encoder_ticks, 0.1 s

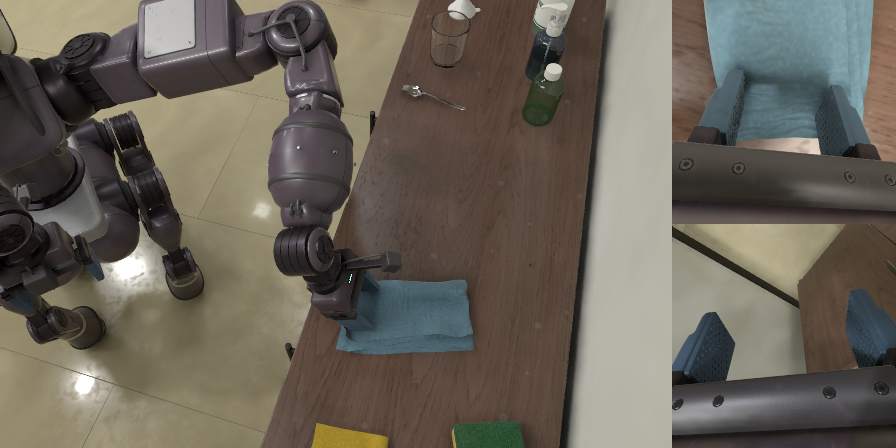R joints 135 35 -54 112 -83 112 -72, 587 74 956, 0 0 -100, 0 100 0, 94. L joints -33 120 72 99 -110 71 92, 781 468 824, 32 36 -87, 76 -65 1, 61. Torso joints 11. Camera 1108 295 1691, -48 20 -85, 47 88 -5
3582,2442,1432,3319,1101,3328,1225,94,1671,3417,2864,3173,794,2861,3092,61,11

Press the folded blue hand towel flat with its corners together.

3582,2442,1432,3317,1101,3328,1223,94,1668,3437,2860,3156,799,2856,3095,89,10
